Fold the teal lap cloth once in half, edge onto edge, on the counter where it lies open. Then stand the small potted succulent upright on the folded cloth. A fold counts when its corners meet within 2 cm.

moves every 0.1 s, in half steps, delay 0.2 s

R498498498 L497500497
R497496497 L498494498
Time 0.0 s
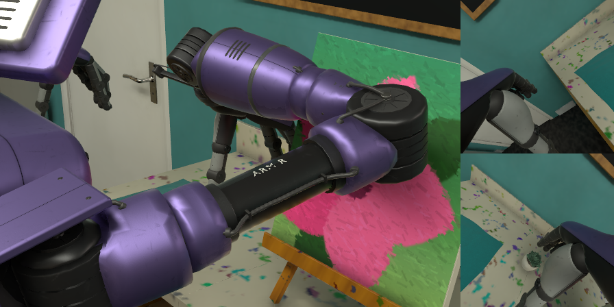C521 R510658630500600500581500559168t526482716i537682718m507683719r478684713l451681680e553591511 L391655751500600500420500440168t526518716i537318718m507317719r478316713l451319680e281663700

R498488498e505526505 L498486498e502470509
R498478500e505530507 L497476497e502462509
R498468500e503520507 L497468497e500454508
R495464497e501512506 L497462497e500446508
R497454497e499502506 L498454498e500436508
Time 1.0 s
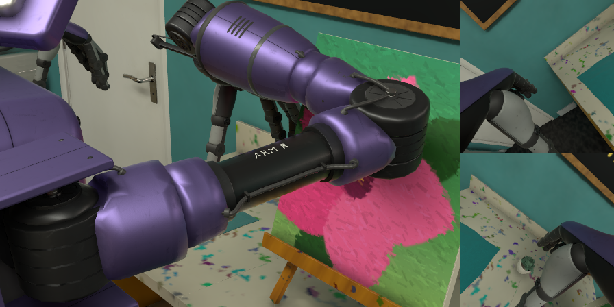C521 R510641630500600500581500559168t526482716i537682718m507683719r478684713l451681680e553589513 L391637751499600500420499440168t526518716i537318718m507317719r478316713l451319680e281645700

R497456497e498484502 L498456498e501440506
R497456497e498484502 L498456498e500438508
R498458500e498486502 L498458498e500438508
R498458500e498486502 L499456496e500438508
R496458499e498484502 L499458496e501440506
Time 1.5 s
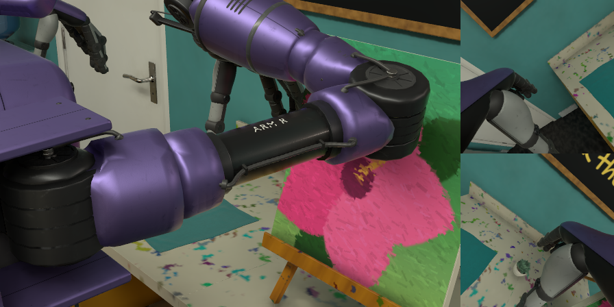C521 R510629630500600500581500559168t526481716i537682718m507683719r478684713l451681680e552582514 L391625751499600500420499440168t526518716i537318718m507317719r478316713l451319680e281634700

R497456497e498482502 L497456497e501438506
R497452497e498482502 L497452497e500434508
R498450498e498480502 L498450498e500432510
R498458498e498482502 L499456496e500436508
R496458499e498484502 L499456496e502438509
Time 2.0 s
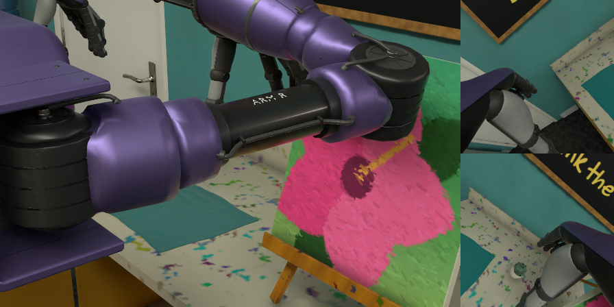C521 R510617630500600500581500559168t526482716i537682718m507683719r478684713l451681680e551574515 L391613751499600500420500440168t526518716i537318718m507317719r478316713l451319680e280622700

R496456499e497484503 L498456498e502438509
R496456499e497484503 L497458497e500436508
R497460497e498486502 L497458497e500438508
R497458497e497486503 L498454498e502436511
R496458499e497488503 L498456498e502436511
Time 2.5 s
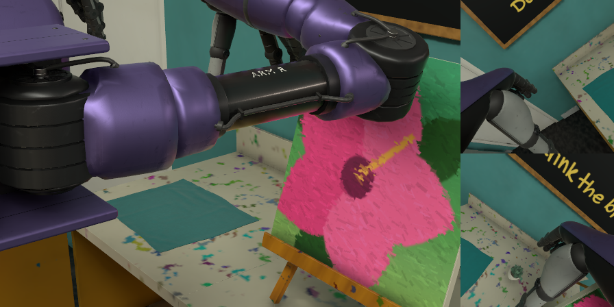C521 R510606630500600500581500559168t526481716i537682718m507683719r478684713l451681680e550567516 L391602751500600500420500440168t526518716i537318718m507317719r478316713l451319680e280611699

R496458499e495490505 L499458496e502438509
R497460497e495492503 L497460495e503442507
R497464497e495492503 L497464497e503444507
R497474497e495502503 L498472498e503452507
R498484500e495516505 L498482498e504460509
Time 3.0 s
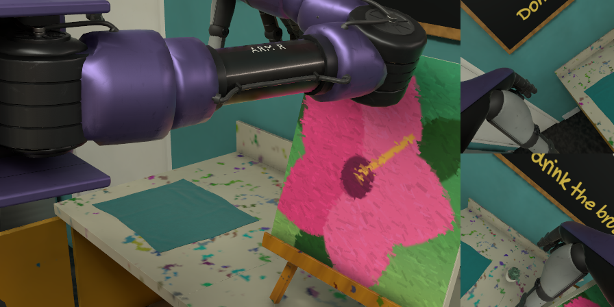C521 R510595630500600500581500559168t526482716i537682718m507683719r478684713l451681680e549562517 L391592751500600500420500440168t526518716i537318718m507317719r478316713l451319680e280600699

R498494500e495524503
Re498518502
hold
hold
hold
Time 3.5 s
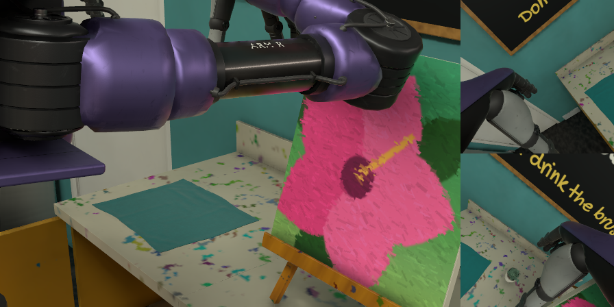C521 R511594630500600500581500559168t526481716i537682718m507683719r478684713l451681680e548565519 L391590751499600500420499440168t526518716i537318718m507317719r478316713l451319680e280598699

R488506506t500503501i500497501m500497500r500497500l500498501e503492497 L509504488t500497501i500503501m500503500r500503500l500502501
R482516516t500511501i500489501m500488500r500488500l500492504e502474500 L523514479t500489501i500511501m500512500r500512500l500508505
R476528523t500512501i500488501m500488500r500488500l500492504e502460502 L535526471t500489501i500512501m500512500r500512500
R471536526t500512500i500489500m500488500r500488500e499454506 L542534467t500488500i500511500m500512500r500512500l500507504
R466548531t500511500i500490500m500488500r500488500e496454509 L552546460t500488500i500510500m500512500r500512500l500509504
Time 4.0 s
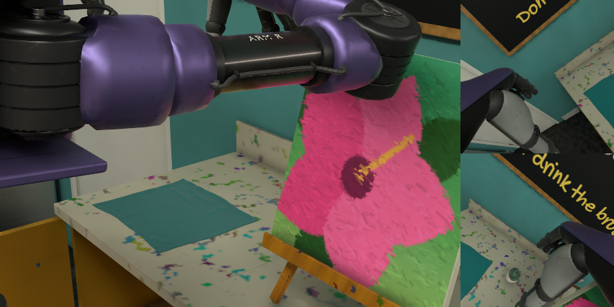C521 R508597633500600499581500559154t526492718i537671720m507673719r478673713l451674684e547558520 L396593748499600500420499440154t527508718i537329720m507327719r478327713l451327684e281598699

R463556535t500513500i500489500m500488500r500488500l500498501e491458514 L557554457t500488500i500511500m500512500r500512500l500510504
R463564535t500513500i500490500m500488500r500488500e488460516 L557564456t500487500i500510500m500512500r500512500l501507503
R466566533t500512500i500490500m500488500r500488500l500498501e485488521 L557566457501502494500t500488500i500510500m500512500r500512500l501508503
R467572529t500511500i500489500m500488500r500488500l500497501e487532522 L553574457t500488500i500511500m500512500r500512500l500514502
R469574528t500510500i500490500m500488500r500488500l500497501e485552523 L552574459t500489500i500510500m500512500r500512500l500510502
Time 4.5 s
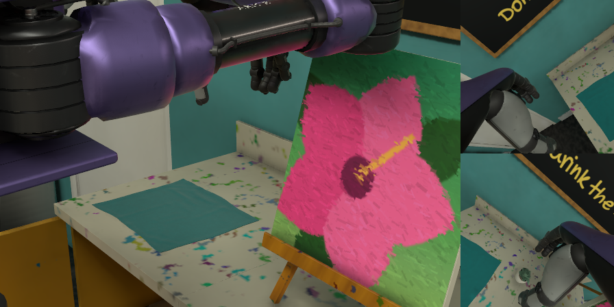C521 R499614642501600498581501559117t526511718i537655720m507654719r478654713l451671685e543546526 L411609738497600500420498440117t527489718i537345720m507346719r478346713l452339689e284600699

R471576526t500510500i500489500m500488500r500488500l500495503e485552521 L550576462t500490500i500511500m500512500r500512500l500511500
R472580522t500509500i500489500m500488500r500488500l501489505 L545582463499502494500t500490500i500511500m500512500r500512500l500511500
R474580523504502499500t500509500i500488500m500488500r500488500l501481505 L542582467t500491500i500512500m500512500r500512500l500510500
R475576521t500509500i500488500m500488500r500488500l501480503 L540582468499502494500t500491500i500512500m500512500r500512500l500510500
R478578517t500508500i500487500m500488500r500488500l500488500e482554514 L536584469t500491500i500513500m500512500r500512500l500511500
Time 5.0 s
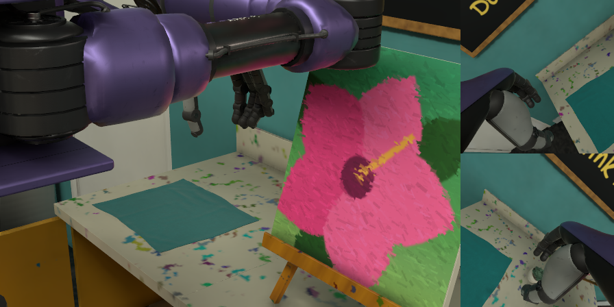C521 R493635650500600498581501559083t526526718i537636720m507634719r478634713l452656691e537558534 L425630728497600500420498440081t527473718i537364720m507366719r478366713l452360691e289610697

R480580516t500508500i500487500m500488500r500488500l499491499e484566509 L533586473t500491500i500513500m500512500r500512500l500510500
R480580516t500509500i500487500m500490500r500495500l500490500e482576506 L532586475501502494500t500490500i500513500m500510500r500505500l500510500
R480584514t500509500i500493500m500495500r500495500l500488500e482570506 L530592474t500490500i500507500m500505500r500505500l500510500
R482582514t500510500i500496500m500497500r500496500l500488500e482556506 L528590478t500490500i500504500m500503500r500504500l500505500
R483580513t500501499i500497499l500486500e479568503 L526590477t500495499i500505499m500503500l500503500
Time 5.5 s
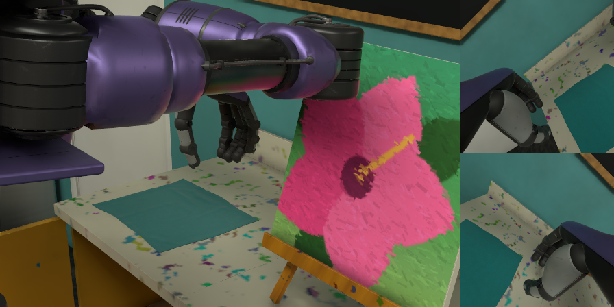C521 R488657655500600498581501558050t526540718i537617720m507617719r478620713l452634691e531573538 L435654722498600500419499441048t527458718i536383720m507383719r478380713l452377691e292622691

R485576511t499500500i500499500l500499500e475596494 L523586479t500497500i500501500m500501500
R486572509t500503500l500495500e471614485 L520582482t500493498i500504498m500502499
R488564506t500503500l500496500e474592486 L516572485t499500500i500498500m500499500
R491554504t500505500l500495500e481556492 L511560488t499501500
R493540503t501509498i500495498m500497499l500498500e487540493 L508542490501502496500
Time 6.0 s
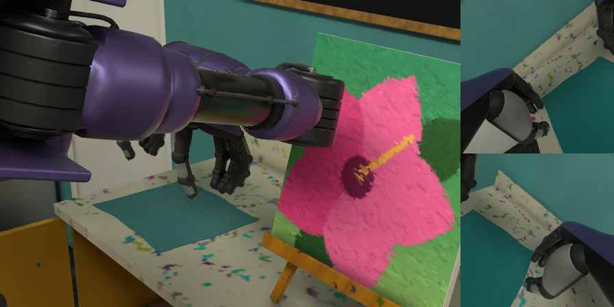C521 R485677659500600498581501558044t526546717i537615720m507615719r478616713l452622691e524593538 L442676717499600500419499442036t527449716i536387718m507386719r478384713l452380691e295633683

R496526501t500501500i500500499m499500500e487538493 L504528493
R496514499t500499501i500501500m500501500 L501516496
R496504499t499497501 L498506498
hold
hold
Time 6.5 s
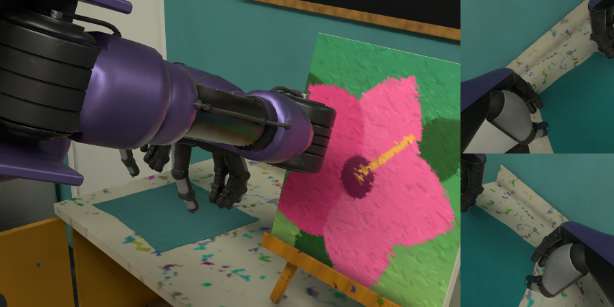C521 R484684660501600500581500558041t526548718i537615719m507616719r478616713l452620691e522600537 L443684716500600500418500442040t526452717i536385719m507385719r478384713l452380691e295636680

hold
hold
hold
R497496497 L496496499
hold
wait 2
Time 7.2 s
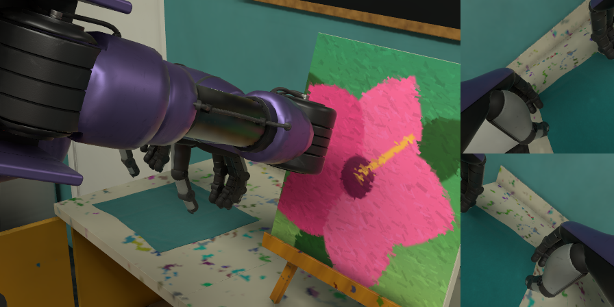C521 R484684659501600500581499558041t526549718i537615719m507616719r478616713l452620691e522600537 L443683716500600500418500442040t526452717i536385719m507385719r478384713l452380691e294636680

R498520498500502500500 L497520497
R497540497e484542490 L494542499500498500500
R497552497e477562483 L495556497
R498550498502500500500 L496552499
R498544498502500500500 L496542499
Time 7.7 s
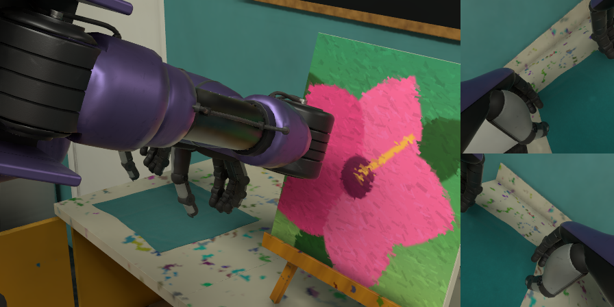C521 R483689659500600499582500558041t526548717i537615719m507616719r478616713l452620691e519607536 L443689716500600500419500442040t526452717i536385719m507385719r478384713l452380691e294638678

R498536498 L496532499
R497524497 L498524500
R497514497 L497518497
L497508497
Lt500498500i500501500r500505500l500506500
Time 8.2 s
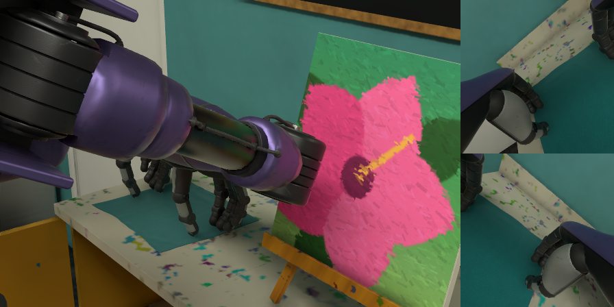C521 R484699659500600500582500558041t526548717i536615719m507616719r478616713l452620691e517612534 L443699716500600500419500442040t526452717i536385719m507385719r478384713l452380691e293640675

Lt501495499i500503499m500502499
Lt501491498i500505499m500503499
hold
Lr500501500
Lt500499500l500501500
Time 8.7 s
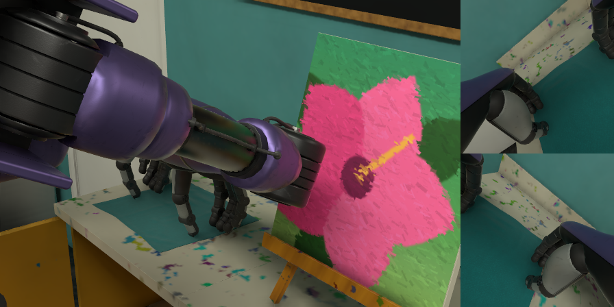C521 R484699659500600500582500558041t526549717i536615719m507616719r478616713l452620691e517612534 L443699716500600500419500442031t527445716i536388718m507387718r478389713l452386692e293640674

Ri501501500 Lt500501501r500502500
Rt500504500i500496500m500495500r500495500l500495500 Lt500502501i500500501
Lm500500501l500501500
Rt500504500i500496500m500495500r500495500l500495500 Lt500501500i500501500m500501500r500501500l500502500
Rt500504500i500496500m500495500r500495500l500495500 Lm500502500r500501500
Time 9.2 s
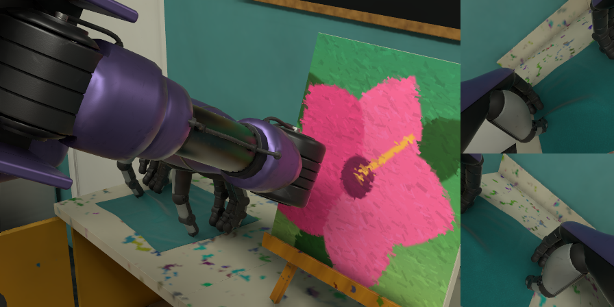C521 R484699659500600500582500558037t526550717i537613719m507613719r478613713l452617691e517612534 L443699716501600500419501442028t527443716i536390719m507388718r478391713l452387692e293640674

Rt500504500i500496500m500495500r500495500l500494500 Lt500499500
Rt500505500i500496500m500495500r500495500l500494500 Lr500501500
Rt500505500i500495500m500495500r500495500l500494500
Rt500505500i500496500m500495500r500495500l500494500 Li500501500l500501500
Rt500506500i500495500m500495500r500495500l500494500
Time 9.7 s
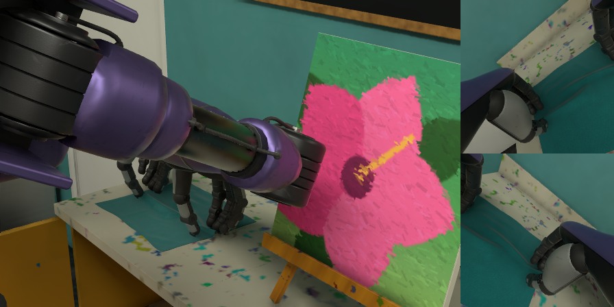C521 R483699659500600500582500558026t526554718i537607719m507605719r478605713l452608691e517612534 L443699716501600500419501442027t527443716i536390718m507390718r478392713l452388691e293640674

Rt500506500i500495500m500495500r500495500l500494500
Rt500507500i500495500m500495500r500495500l500494500
R500506498t500507499i500495500m500495500r500495500l500494500
Rt500508499i500495500m500495500r500495500l500494500
Rt500507499i500495500m500495500r500495500l500494500
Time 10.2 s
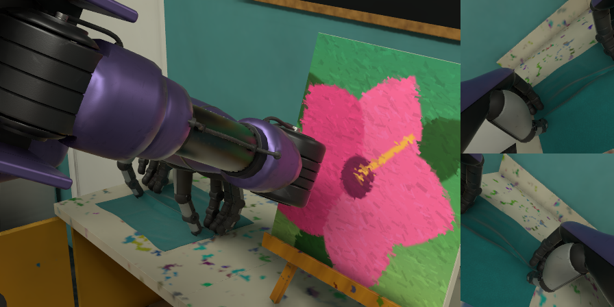C521 R483699659499600500582501558011t526561718i537599719m507597719r478597713l452598691e517612534 L443699716501600500419501442027t527443716i536391718m507390718r478392713l452389691e293640674

Rt500506500i500495500m500495500r500495500
Rt500505500i500495500m500495500r500495500
Rt500505500i500495500m500495500
Rt500506500i500494500
Rt501505499i500496499 Lr500501500
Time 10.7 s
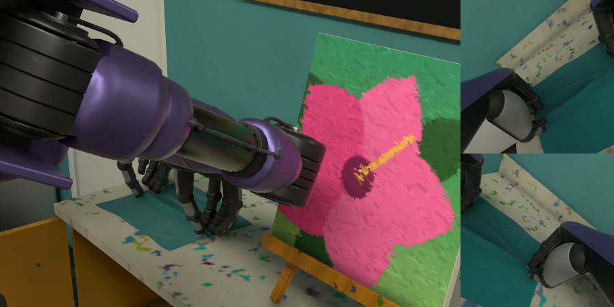C521 R483699659500600500582500558000t526568718i537592720m507590720r478589713l451592691e517612534 L443699716501600500419501442026t527443716i536391718m507390718r478392713l452389691e293640674

Rt501510497i499493498m500498499
Rt501512496i499492497m500497498
hold
R498504498 L496502499
R498498498t501511497 L496494499
R498488498 L496486499
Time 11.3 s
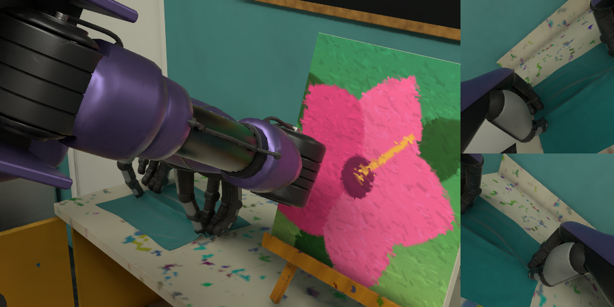C521 R483699659500600500582500558000t526569719i537592721m507588719r478588713l451592691e517612534 L443699716501600500419501442026t527443716i536391718m507390718r479393713l452389691e293640674

R498476498 L496474499
R498468498 L498468498t500499500
R498468498e505482507 L498468498t499505502i500497501m500499501l500502500
R500474500 L498476500t499501502i500502501m500503501r500505500l500506500
R498486500 L498486502t500499502
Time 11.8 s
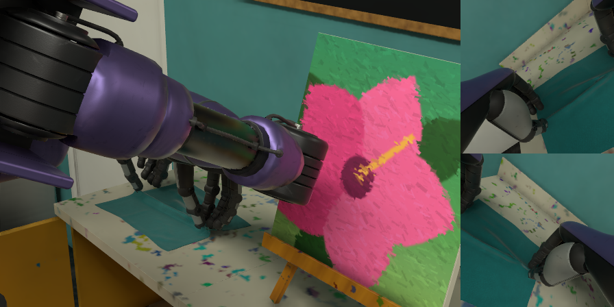C521 R484693659500600501582500558000t526569719i537592721m507588719r478588713l451592691e518610534 L443693716500600500419501442027t527444716i536390719m507389719r479393713l452390691e293639676

R497496497 L496494499t500495500i500505500m500505500r500505500l500506500
Lt500494500i501505500m500505500r500505500l500506500
Lt500494500i501505500m500505500r500505500l500506500
Lt500495500i500505500m500505500r500505500l500506500
Lt500494500i500505500m500505500r500505500
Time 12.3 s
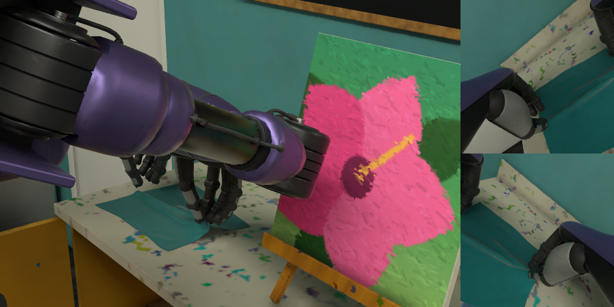C521 R484692659500600500582500558000t526569719i537592721m507588719r478588713l452592691e519609534 L443692716500600500419500442016t526439718i537397719m507396719r478402713l452400692e293638677

R498498498 L498498498t500494500i500505500m500505500r500505500
Lt500495500i500505500m500505500
Lt500494500i500506500m500505500
Li500506500m500505500
Lt500498499i500502499m500501499
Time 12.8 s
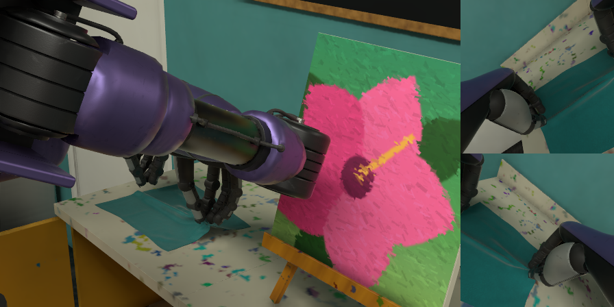C521 R484692659500600500582500558000t526569719i537592721m507588719r478588713l452592691e519609534 L443691716500600500419500442000t527430718i537406720m507405719r478408713l452404692e293638677

Lt500494498i499503499m500502499
Lt500492497i499504498m500502499
hold
Lt500497499i500503499m500500501
Lt500498500m500500501
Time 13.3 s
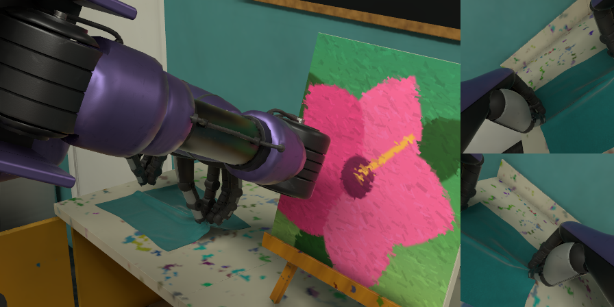C521 R484692659500600500582500558000t526569719i537592721m507588719r478588713l452592691e519609534 L443692716500600500419500442000t526427717i537407719m507408719r478408713l452404692e293638677

hold
hold
hold
hold
hold
hold
hold
hold
Li500502500
hold
hold
Lt500498499
Li500503499
Lt501497499
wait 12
Lt500497499
hold
Rt501510497i499494498m500499499r500501500l500501500 Lt500499499i500501499m500499500r500498500l500499500
Rt501498499i500506500m500510501r499512501l499511501 Lt500511501i500487502m499487501r499486501l498488501
Rt501480499i500523500m500520500r500521501l499527501 Lt500527501i501476501m499473501r500478501l499479501
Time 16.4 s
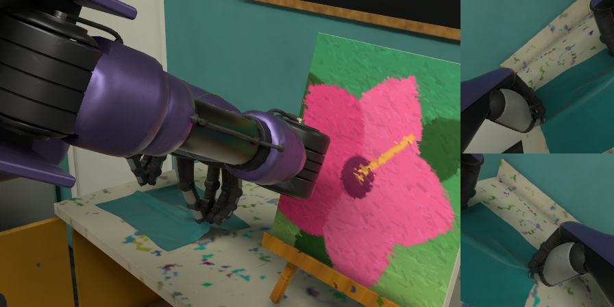C521 R484692659500600500582500558000t525569719i537592721m507588719r478588713l452592691e519609534 L443692716500600500419500442000t526428717i537407720m507408719r478408713l452404692e293638677

Rt501470499i500530501m500526500r500528500l500531500 Lt501535501i500460502m500470500r500472500l501473500
Rt500473500i500525499m500528500r501519499l501517499 Lt500529500i499475499m501481499r500472499l501474499
Rt500487500i500513499m500518500r500513499l501513499 Lt500516499i499487498m500485499l501481499
Rt500496500r500509500 Lm500491500l500490499
hold
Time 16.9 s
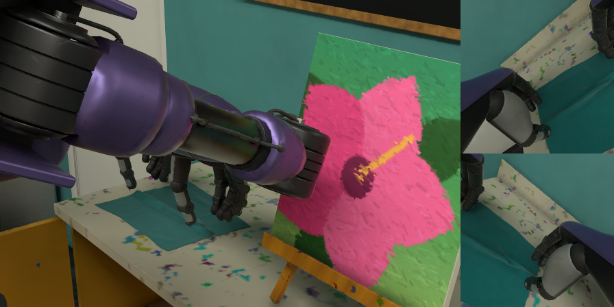C521 R484692659500600500582500558058t526540718i537623720m507623720r478619713l452624692e519609534 L443692716500600500419500442068t526466718i537370720m507374719r478369713l452367692e293638677

Li500499500
hold
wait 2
R495504495t500503500i500497500m500498500r500498500l500499500 L498504498
R492510492t500512500i500488500m500490500r500489500l500491500 L501510496
R490516492500498500500t500502500i500498500m500499500r500494500l500493500 L503516495
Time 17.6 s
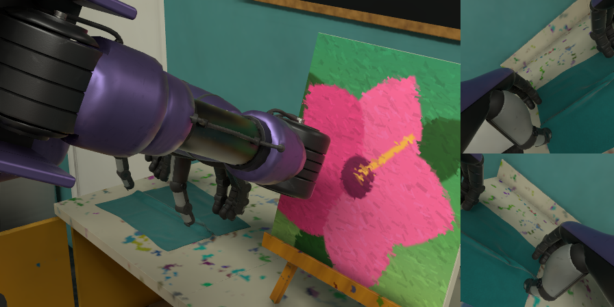C521 R484692659500600500582500558059t526539718i537625720m507625719r478625713l452630691e519609534 L443692716500600500419500442074t526468717i537368720m507368719r478367713l452364691e293638677

R490518492t500505499i500497499m500499499r500494500l500493500 L505518497
R493518494t500502500i500495500m500496500r500496500 L501518496
R497516497t500503500i500494500m500495500l500495500 L498516498
R498514500t500502500i500495500m500496500 L496514499
R498512500t500503500m500496500 L496512499
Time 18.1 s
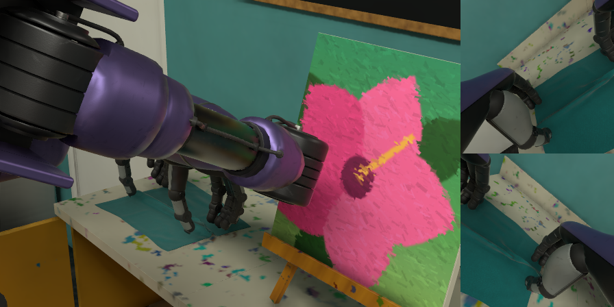C521 R482697658500600500581500558042t526548717i537614720m507617719r478614713l452619691e518612533 L444697715500600500419500442074t526468717i537368720m507368719r478367713l452364691e295640675

R498510498i500497499m500499499 L497510497
R498506498t500501500i500499500m500497500 L498508498
Rt500502500i500498500m500499500r500494500l500494500
Rt500506499i500496499m500498500
R498504498t501512497i500493498m500497499
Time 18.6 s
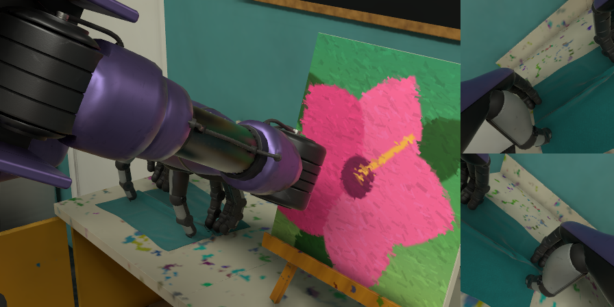C521 R482699658500600500581500559036t527550717i537612719m507613719r478612713l452616691e517613533 L444699715500600500419500442073t526468717i537368720m507368719r478367713l452364691e294641674

Rr500498500l500498500 Lm500499500
Rt500504499i500497500
Rt499498501i500500501r500499500l500499500
Rt499490503i500509502m500503502r500506500l500506500
Ri500511502m500503501r500507500
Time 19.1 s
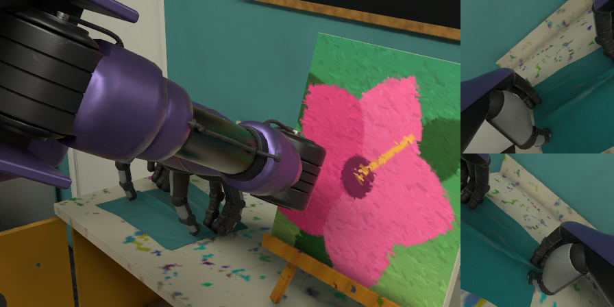C521 R482699658500600500581500558021t527560715i537605718m507610718r478607713l452610691e517613533 L444699715500600500419500442074t526468717i537368720m507368719r478367713l452364691e294641674

Ri500511502m500502501 Li500499500
R498502498t500503501i500498501m500496501r500494500l500494500 Lt500495500i500505500m500504500r500505500l500505500
Rm500495500r500494500l500494500
Rt500505500i500494500m500494500r500494500l500494500 Li500505500m500505500r500505500l500505500
Rt500506499i500492499m500494499r500494500l500494500 Lt500496500i500506500m500504500r500505500l500505500
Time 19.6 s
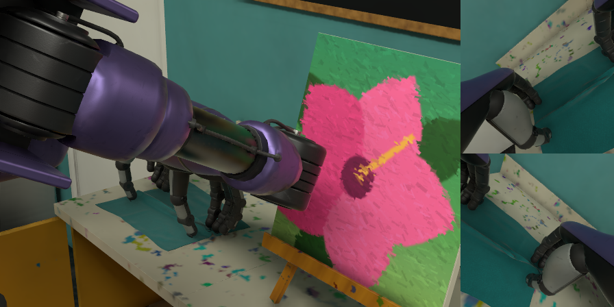C521 R482699658500600501581500558028t527556718i537611720m507609720r478608713l452611692e517613533 L444699715500600500419500442068t526466718i537372720m507371719r478371713l452368691e294641674

Rt500505500i500493500m500495500r500494500l500494500 Lt500496500m500504500r500505500l500505500
Rt500504500i500494500m500495500r500494500l500494500 Lt500496500i500506500m500504500r500505500l500505500
Rt500504500i500494500m500495500r500494500l500494500 Lt500496500i500506500m500504500r500505500l500505500
Rt499505500i500493500m500495500r500494500l500494500 Lt500495500i500506500m500504500r500505500l500505500
Rt500505500i500493500m500495500r500494499l501494499 Lt500495500i500506500m500504500r500505500l500505500
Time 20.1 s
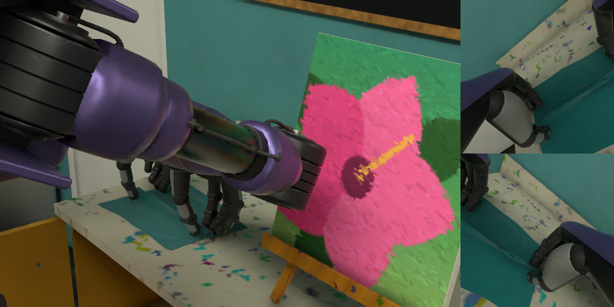C521 R482699658500600500581500558014t527561718i537601720m507601719r478599713l451602692e517613533 L444699715500600500419500442057t526462718i537379720m507377719r478378713l452375691e294641674

Rt500505500i500493500m500495500r500494499l501494499 Lt500495500i500506500m500504501r500504500l500505500
Rt500506500i500493499m500495500r500495500l500494500 Lt500494500i500506500m500504501r500504500l500505500
Rt500506500i500493499m500495500r500495500 L496504499t500494500i500506500m500505500r500504500l500505500
Rt500506500m500495500l500497500 Lt500494500i500506500m500506500r500504500l500505500
Rt500502499i500497499m500494500 Lt500493500i500507500m500506500r500504500l500505500
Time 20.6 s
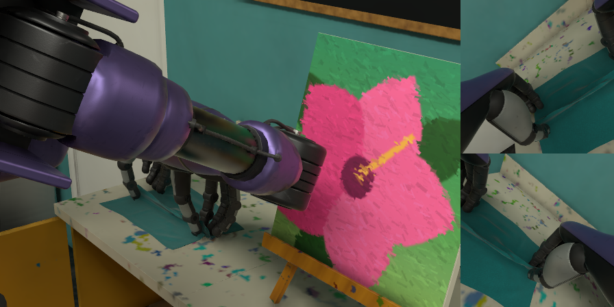C521 R482699658500600500581500558000t526568719i537592720m507593720r478590713l452593691e517613533 L444699715500600500419500442043t526456718i537388720m507384720r478386712l452383691e294641674

Rt500507498i499494498m500499499 Lt500493500i500507500m500505500r500504500l500505500
Rt500511497i499492498m500499499 Lt500492500i500507500m500506500r500504500l500505500
Rt501513497i499491498 Lt500492499i500507499m500506499r500504500l500505500
Lt500491499i500507499m500505500r500504500l500505500
Rm500498499 Lt500492499i500506500m500505500r500504500l500505500
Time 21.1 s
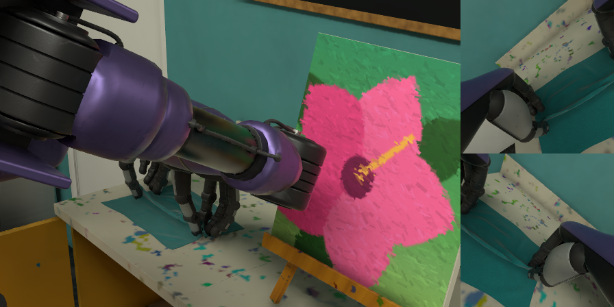C521 R482699658499600500581500559000t526568719i537592721m507589719r478588713l452591691e517613533 L444699715500600500419500442026t526449719i537399720m507394719r478392712l452392691e294641675

Rt501513496 Lt500493499i500505500m500504500r500504500l500505500
Lt500494500i500505500m500505500r500504500l500505500
Lt500495500i500506500m500505500r500505500l500505500
Lt500495500i500506500m500505500r500505500l500506500
Lt500493500i500506500m500505500r500505500l500506500
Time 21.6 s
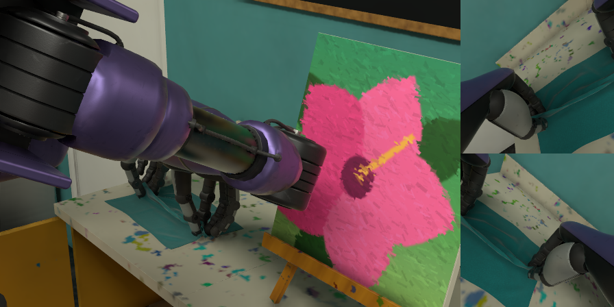C521 R482699658499600500581500558000t526568719i537591721m507589719r478588713l452591691e517613533 L444699715500600500419500442009t526440718i537407720m507402719r478399713l451400691e294641674

Lt500493499m500505500r500505500l500506500
Lt500492499m500505500r500505500l501505500
Lt500492499m500505500r500505500
Lt500492499m500505500r500505500
Lt500491499r500505500
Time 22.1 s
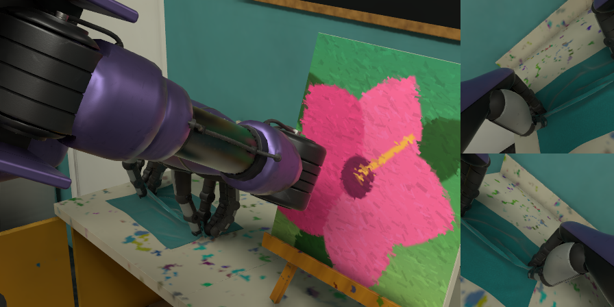C521 R482699658499600500581500558000t526568719i537591721m507589719r478588713l452591691e517613533 L444699715500600500419500442000t526436719i537411720m507410719r478407713l452408691e294641675

Lt500494498i500503499m500501499
Lt501490497i500505498m500501499
Lt501487496i499507498m500502499
hold
hold
L498504502
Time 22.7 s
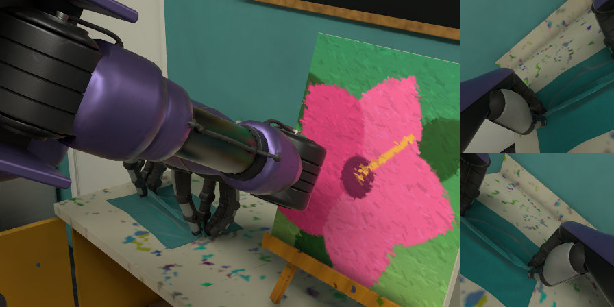C521 R482699658499600500581500558000t526568719i537591721m507589719r478588713l452591691e517613533 L444699715500600500419500442000t526433718i537410720m507413719r478412713l452409691e294641675

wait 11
R498496498t501515496i499491497 L496496499t502486496i499508497m500502499
R498488498t502518494i499489496m500498499e501490506 L496486499t502482495i499510497m500503499
R500476500t502519494e505484507 L496474499m500503498
R500466500i499489496 L495468497
R500464500 L495466497
